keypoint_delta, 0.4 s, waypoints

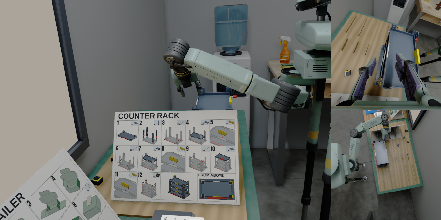R 72 331 1136, 19 72 67, 97 -22 -5, 50. Base. Camera 627, -2 33 94, 100 7 0

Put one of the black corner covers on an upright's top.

R405588522481532447481535471 B500500500
